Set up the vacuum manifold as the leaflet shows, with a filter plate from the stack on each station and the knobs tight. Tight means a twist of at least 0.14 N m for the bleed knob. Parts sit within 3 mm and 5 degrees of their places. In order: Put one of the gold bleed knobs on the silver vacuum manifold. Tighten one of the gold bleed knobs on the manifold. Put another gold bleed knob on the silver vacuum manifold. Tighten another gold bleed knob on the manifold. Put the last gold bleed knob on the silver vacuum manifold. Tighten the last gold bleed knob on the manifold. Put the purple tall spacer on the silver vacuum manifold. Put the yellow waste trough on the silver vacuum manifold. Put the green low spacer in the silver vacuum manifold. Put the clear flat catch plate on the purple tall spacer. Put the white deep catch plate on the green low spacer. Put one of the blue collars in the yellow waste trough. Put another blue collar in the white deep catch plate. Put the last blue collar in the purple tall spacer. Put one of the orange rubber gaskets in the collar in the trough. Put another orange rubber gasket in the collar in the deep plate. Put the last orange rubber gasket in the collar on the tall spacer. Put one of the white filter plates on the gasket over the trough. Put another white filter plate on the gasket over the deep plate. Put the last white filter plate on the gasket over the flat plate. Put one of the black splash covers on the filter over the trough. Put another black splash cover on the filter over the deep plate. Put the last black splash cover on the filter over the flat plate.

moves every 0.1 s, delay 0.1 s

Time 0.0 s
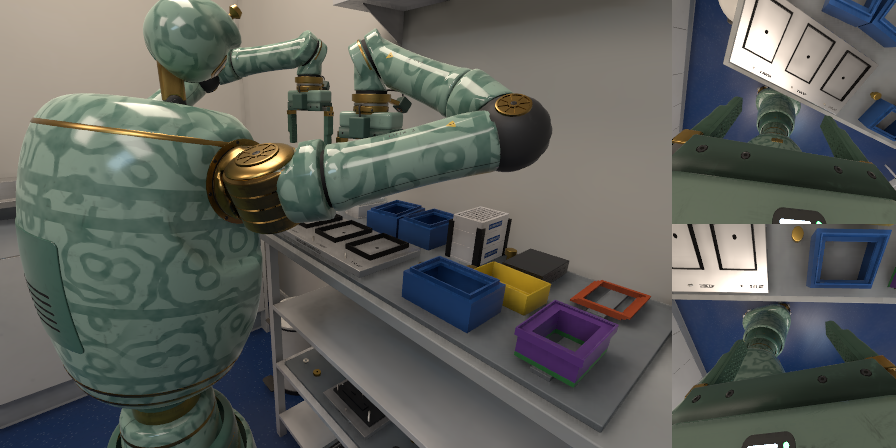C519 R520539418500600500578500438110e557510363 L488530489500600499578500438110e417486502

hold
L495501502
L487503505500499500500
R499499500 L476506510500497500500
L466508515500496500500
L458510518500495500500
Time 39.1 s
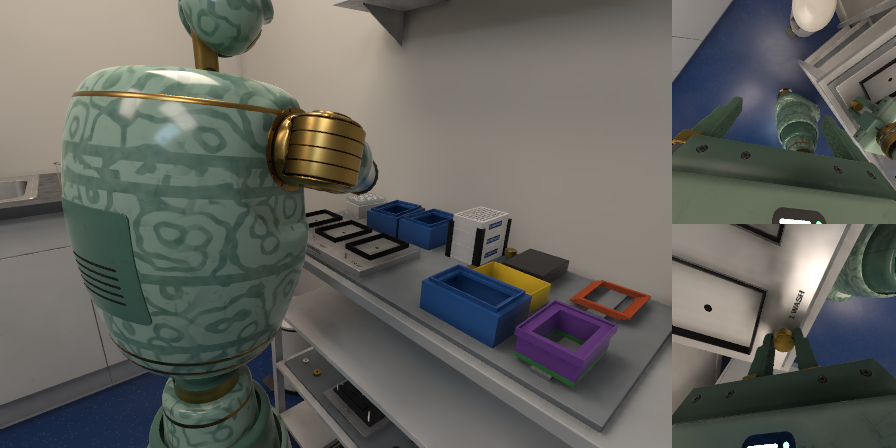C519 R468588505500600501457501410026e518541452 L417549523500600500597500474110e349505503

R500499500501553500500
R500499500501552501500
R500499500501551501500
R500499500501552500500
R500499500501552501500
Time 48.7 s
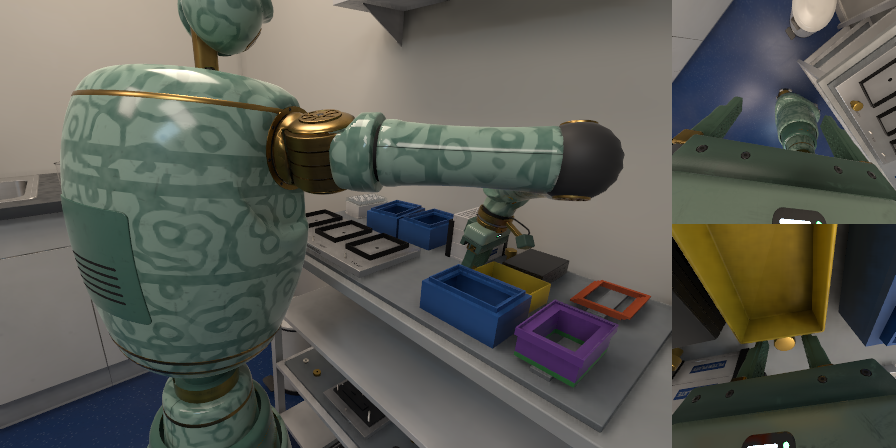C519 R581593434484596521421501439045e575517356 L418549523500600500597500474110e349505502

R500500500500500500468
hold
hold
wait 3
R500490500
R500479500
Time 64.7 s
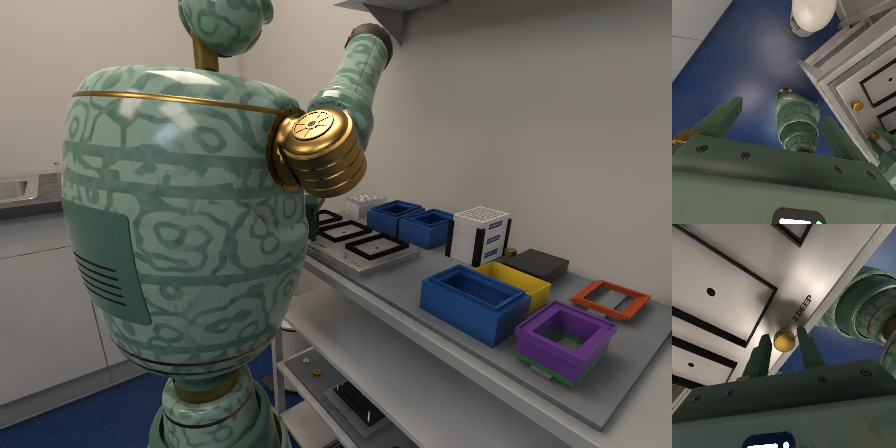C519 R489588477498600500485500401036e520478443 L417549523500600500597500474110e349505503

R500499499501495499500
R501499500501475499500
R502499500501455499500
R502500501500447499500
R501500500500445499500
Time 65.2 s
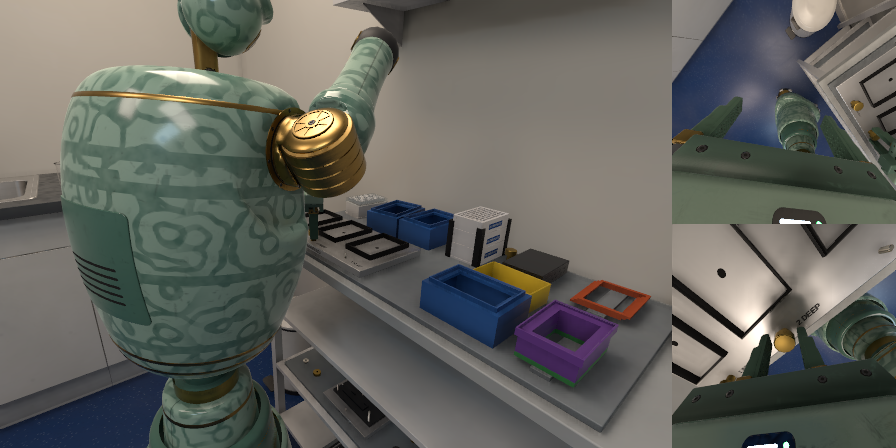C519 R490588477499600501521501402036e525480442 L417549523500600500597500474110e349505503

R500500500500445499500
R500500499500446499500
R500499500500446499500
R500499500499446499500
R500500500499446499500
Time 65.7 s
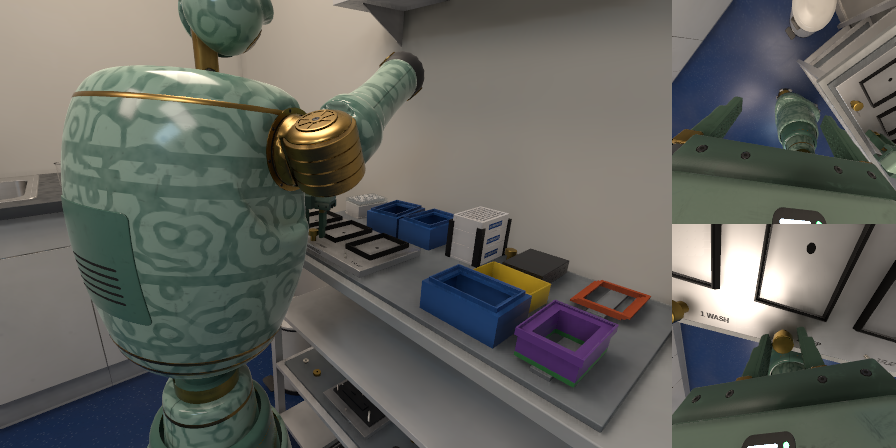C519 R490588477499600502595501470036e537491442 L417549523500600500597500474110e349505503

R499500499500446499500
R499500499500445499500
R499500499500445499500
R500500500500446499500
R500500500500445499500
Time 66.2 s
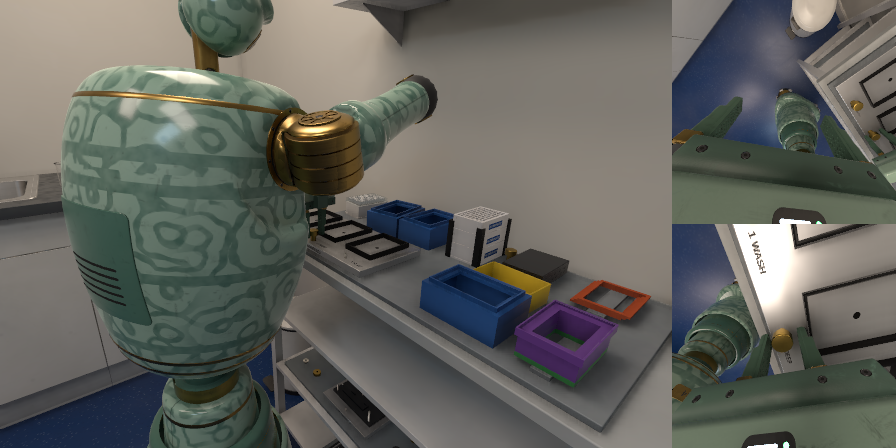C519 R490588477499600501574500567036e544501442 L417549523500600500597500474110e349505502

R500500500500445499500
R500500499500446499500
R500500499500446499500
R500500499500446499500
R499500500500445499500
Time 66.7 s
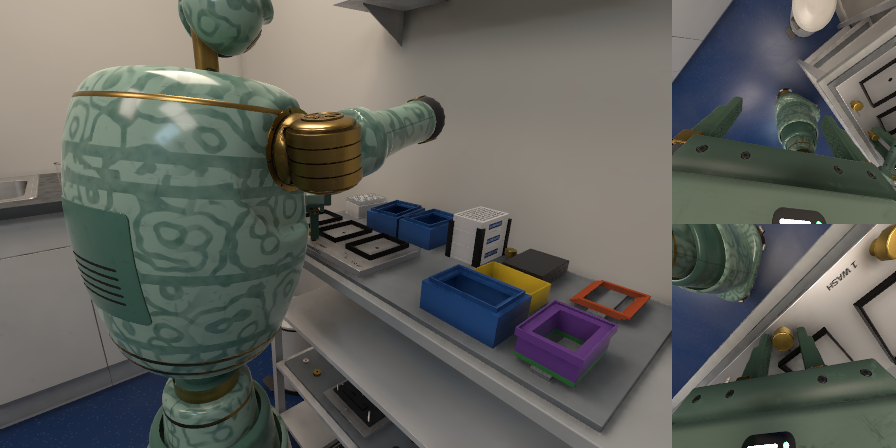C519 R490588477499600501479498598036e549511440 L417549523500600500597500474110e349505502

R499500500500446499500
R500500500500446499500
R500500499500445499500
R500500499500445499500
R499500499500445499500
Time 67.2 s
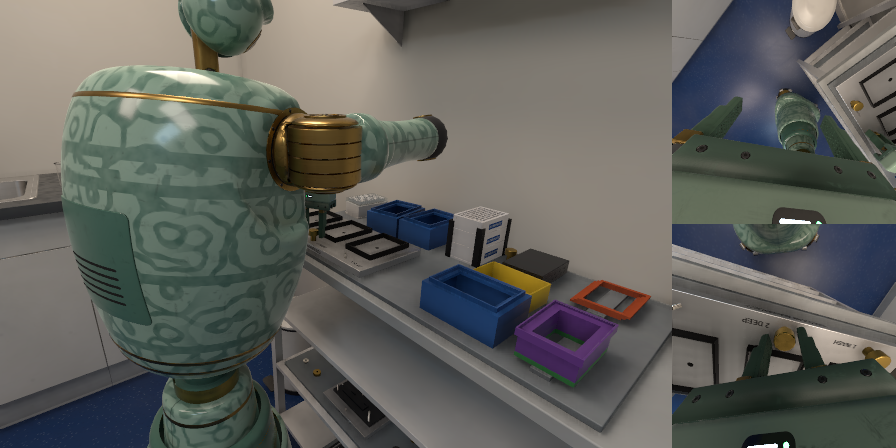C519 R490588477499600501405499531036e550520439 L417549523500600500597500474110e349505503

R499499500500445499500
R500499500500445499500
R500500499500446499500
R500500499500446499500
R500500500500446499500
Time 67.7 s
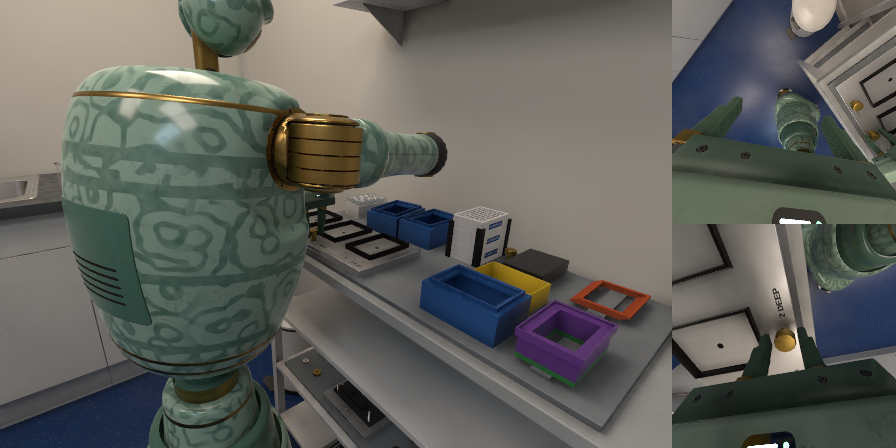C519 R490588477500600501426501433036e551529438 L417549523500600500597500474110e349505503

R500500500499450500500
R500500499499471500500
R500500499500491500500
hold
hold
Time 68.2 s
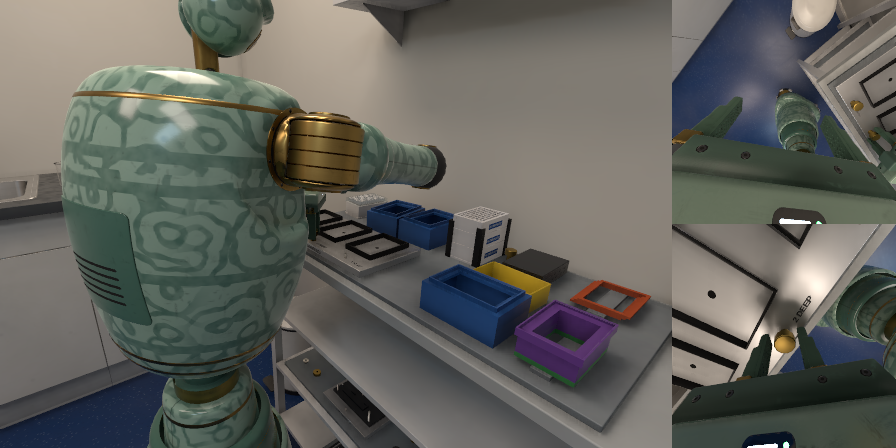C519 R490588477499600501485501401036e551534437 L417549523500600500597500474110e349505503

R499499500500500500495
R498499499500500500477
hold
hold
hold
R499500500501523500500
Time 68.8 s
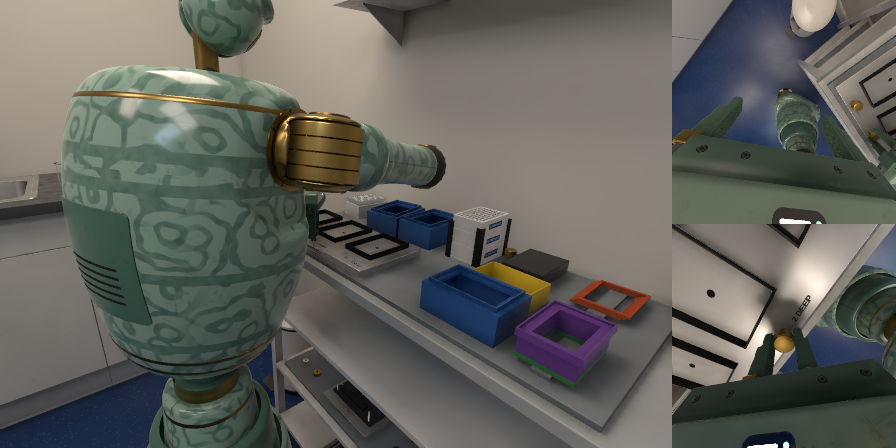C519 R490588477499600501485501401026e550534437 L418549523500600500597500474110e349505503

R499500500501547500500
R499500500501554500500
R499500500501555501500
R500500500501555501500
R500500500500555501500
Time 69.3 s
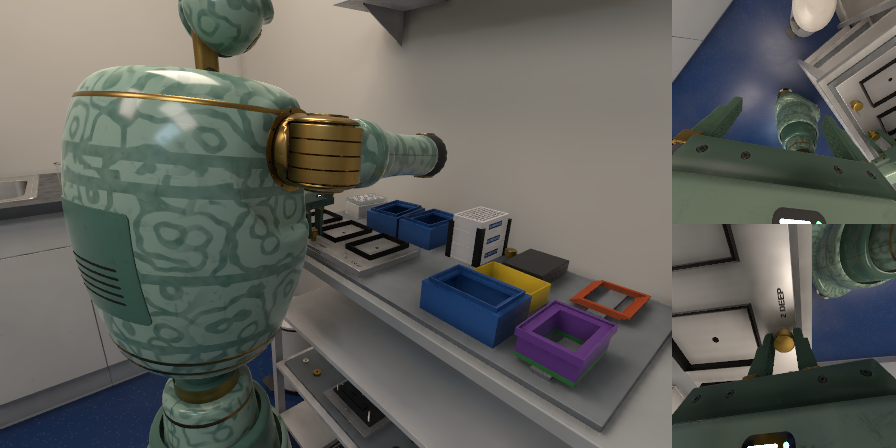C519 R490588476499600501420500439026e551527439 L418549523500600500597500474110e349505503

R500500501500555501500
R500500501500555501500
R500500501500555501500
R500500501501555501500
R500500501501555501500
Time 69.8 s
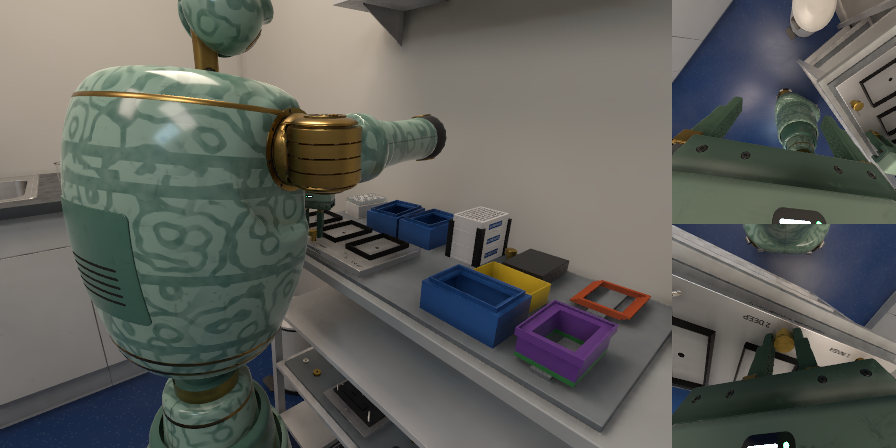C519 R489588476500600501408500538026e550518440 L417549523500600500597500474110e349505503

R500500501501555501500
R501500501501555501500
R501500501502555501500
R501500501502555501500
R501500501502555501500
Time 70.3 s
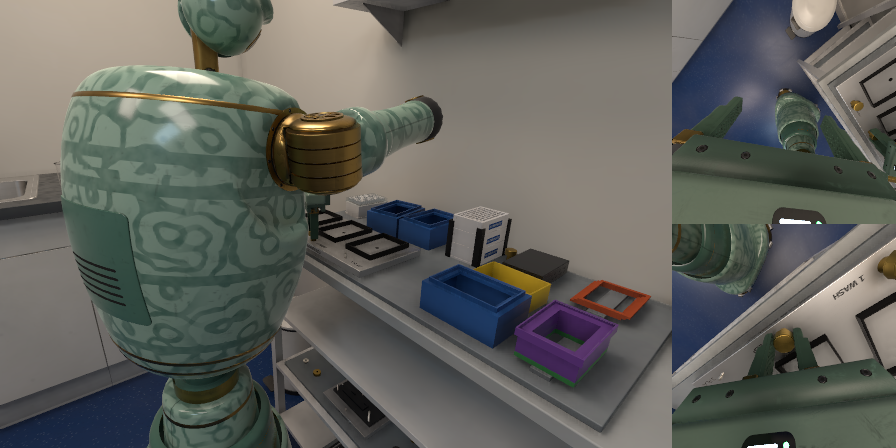C519 R489588476500600500487500599026e547510441 L417549523500600500597500474110e349505503

R501500501501554500500
R501500500501555500500
R501500500501555500500
R501500500501555500500
R501500500501555500500
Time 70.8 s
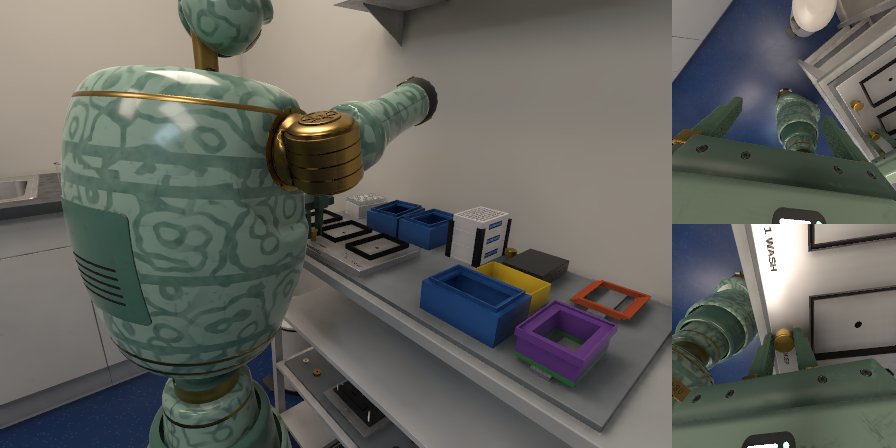C519 R489588477499600501580500561026e544501442 L417549523500600500597500474110e349505503

R501500500500555501500
R501500500500555501500
R501499500501555501500e483480502
R501499500501555501500
R501499500501554501500
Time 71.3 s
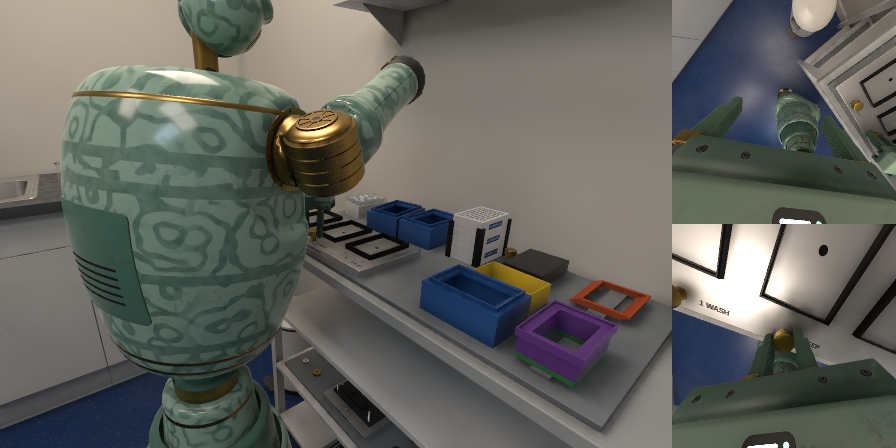C519 R489588477500600501592501461026e536490443 L417549523500600500597500474110e349505503

R501499500501555501500
R501499500501555501500e476480501
R500499500501555501500
R501499500501551501500
R501499501501531500500
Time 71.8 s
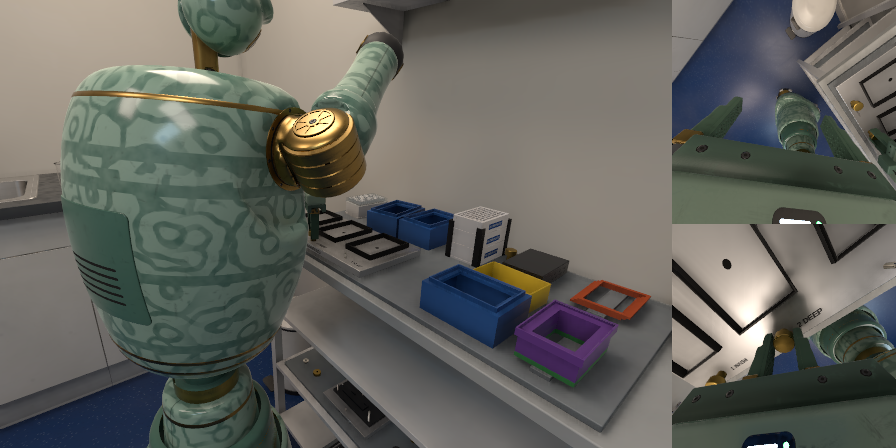C519 R489588476499600500513500401026e524480443 L417549523500600500597500474110e349505503

R501499501501510499500
hold
hold
R500500500500500500500
hold
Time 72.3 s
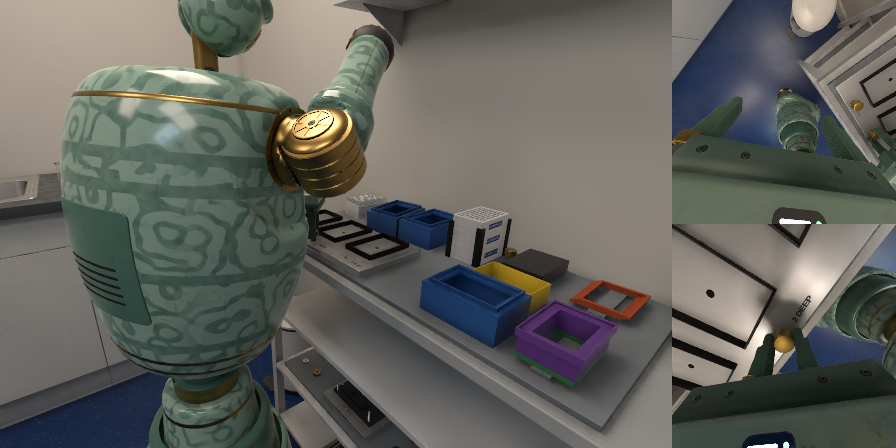C519 R489588476499600500484500401026e521478443 L417549523500600500597500474110e349505503

hold
hold
R500500500500500500500
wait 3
R500500500500500500510
hold
hold
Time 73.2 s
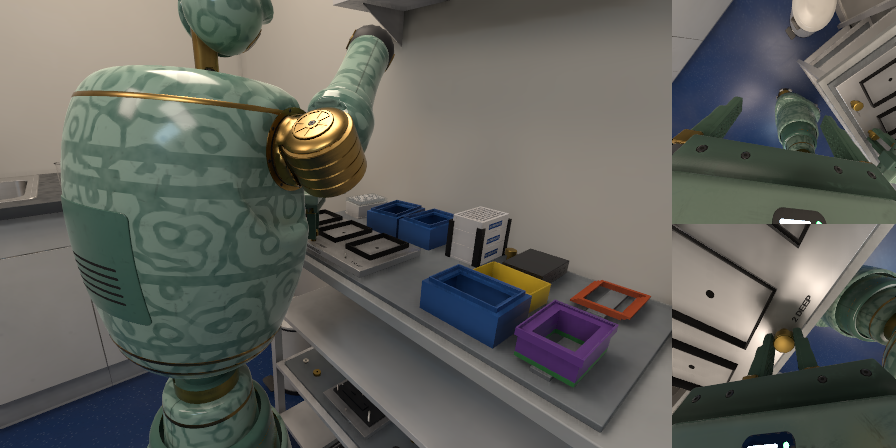C519 R489588476499600500483500401029e521478443 L417549523500600500597500474110e349505503

hold
hold
R500499499501484499500
R500499500501462499500
R501499500500449499500
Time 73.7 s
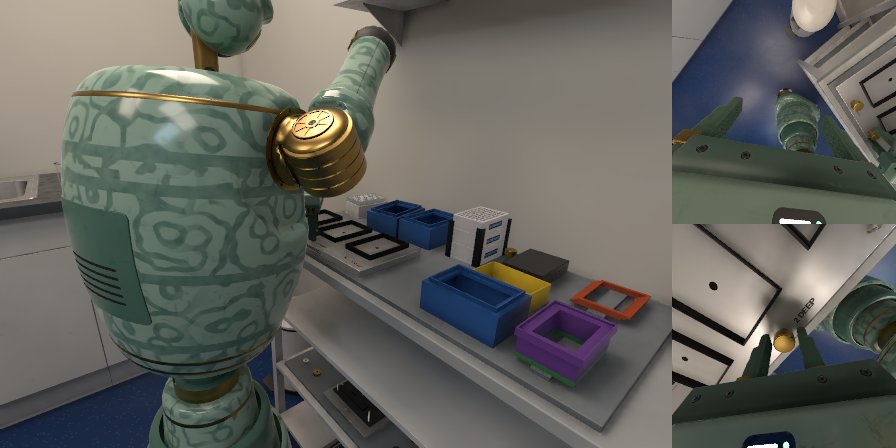C519 R489588476500600501501501400036e522479443 L417549523500600500597500474110e349505502

R501500500500446500500
R500500500500446500500
R500500500500445499500
R500500500500446499500
R500500499500446499500
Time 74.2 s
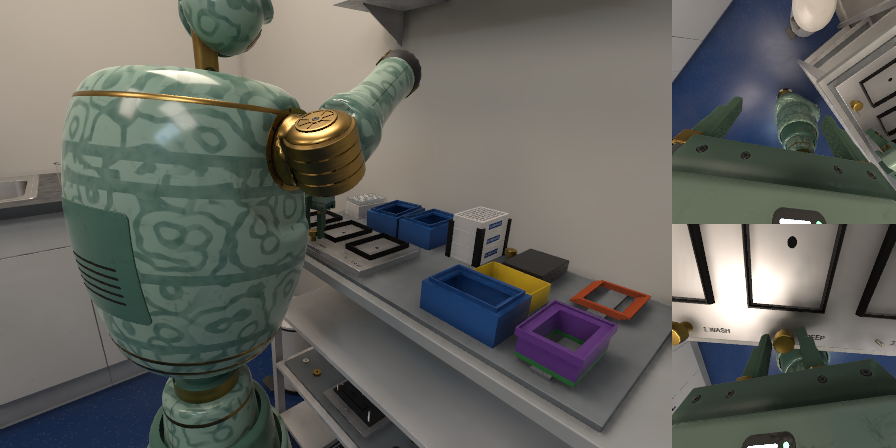C519 R490588477499600501587501450036e535489443 L417549523500600500597500474110e349505502

R500500499500445499500
R499500500500446499500
R499500500500446499500
R500500499500446499500
R500500499500446499500
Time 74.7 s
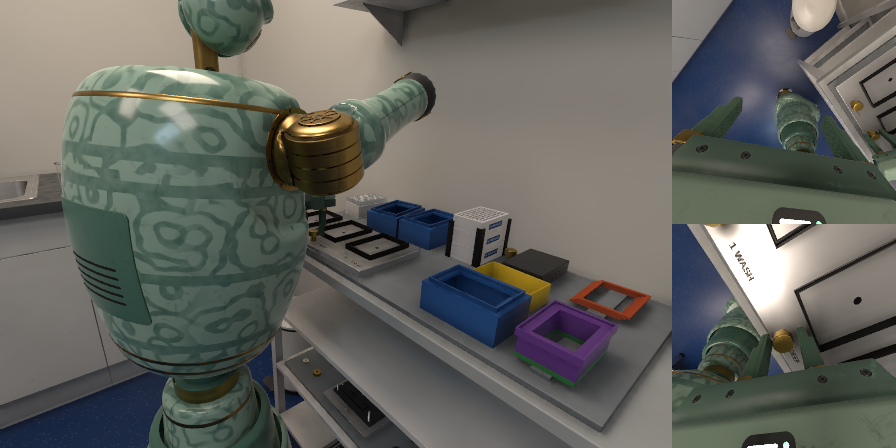C519 R490588477499600501586500550036e543499442 L417549523500600500597500474110e349505502

R499500500500445499500
R500500500500446499500
R500500499500446499500
R500500499500446499500
R500500499500446499500
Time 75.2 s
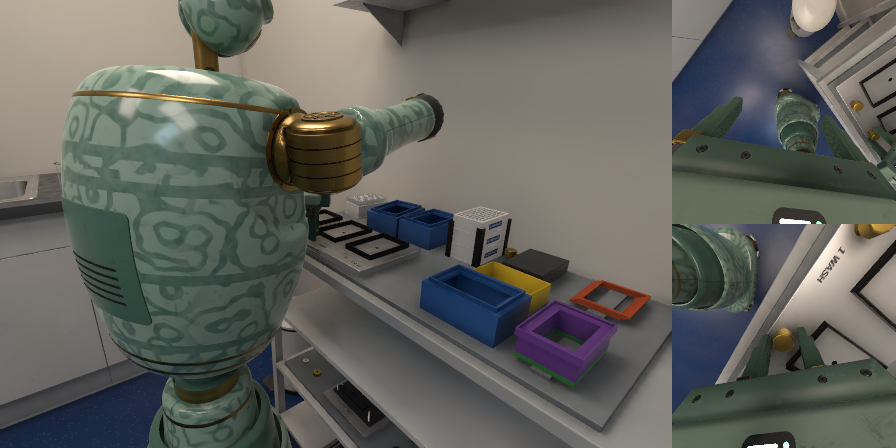C519 R490588477499600501499499600036e548509441 L417549523500600500597500474110e349505502

R499500500500446499500
R499500500500445499500
R500500500500446499500
R500499499500445499500
R500499499500445499500
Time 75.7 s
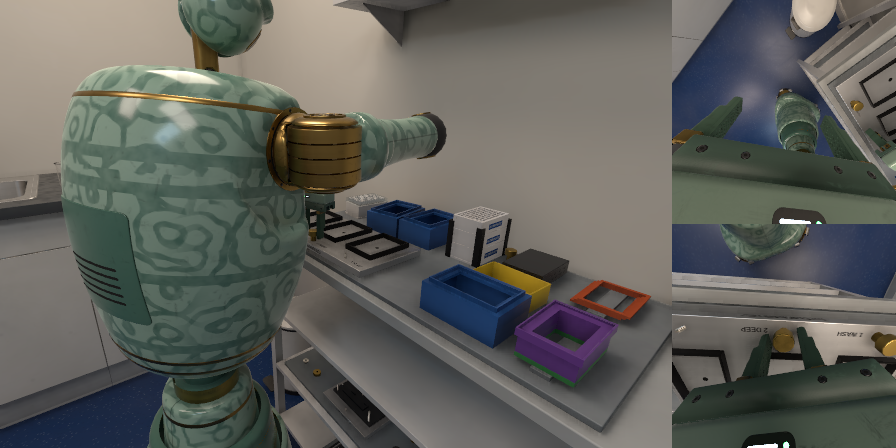C519 R490588477499600501413499550036e550518440 L417549523500600500597500474110e349505502

R499500499500445499500
R499500500500445499500
R500500500500445500500
R500500499500445500500
R500500499500446499500
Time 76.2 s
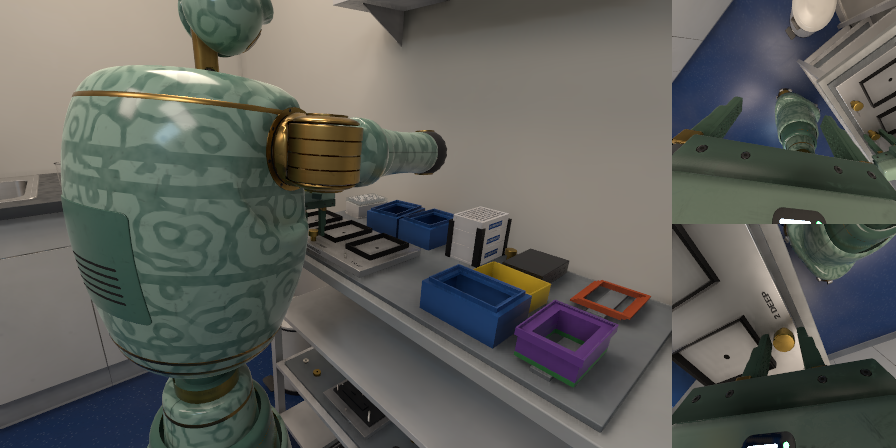C519 R490588477499600501413500450036e551527439 L417549523500600500597500474110e349505502

R500500500500445499500
R499500500500446499500
R500500499500460500500
R500500499500482500500
hold
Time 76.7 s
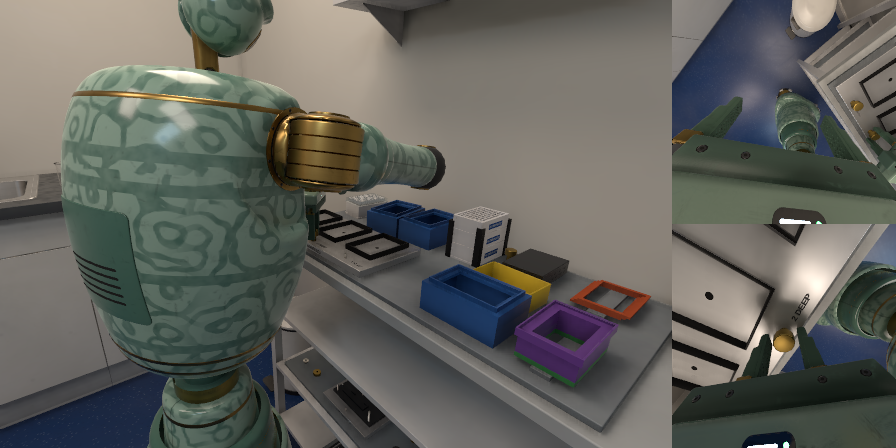C519 R490588477499600501484501401036e550534437 L417549523500600500597500474110e349505502

hold
R500499500500500500477
hold
hold
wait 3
R500499500500522500500
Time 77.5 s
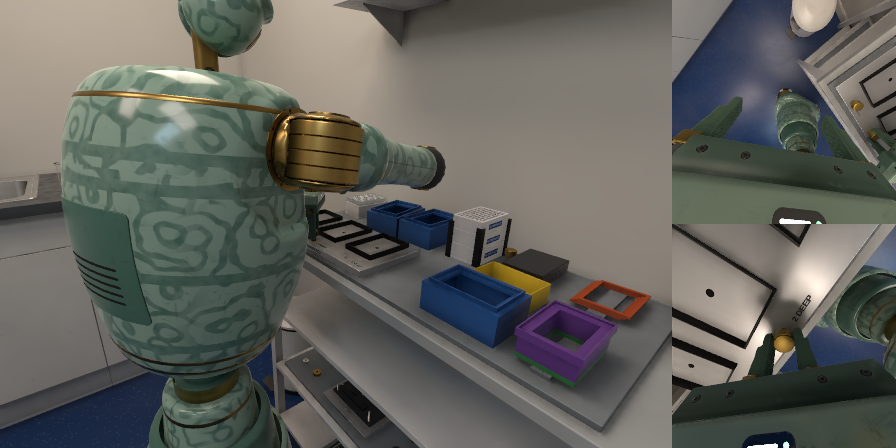C519 R490588477499600501485501401026e550535437 L417549523500600500597500474110e349505502

R500499500500545500500
R500499500501552501500
R500499500501551501500
R500499500500552501500
R500500500500553501500
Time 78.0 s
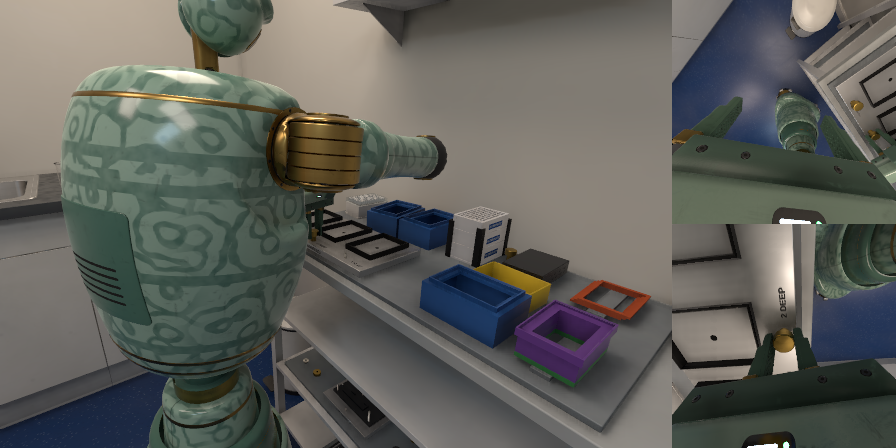C519 R490588477499600501423500436026e551528438 L418549523500600500597500474110e349505503

R500500500500552501500
R500500500500552501500
R500500500500552501500
R500500500501552501500
R500500500501552502500
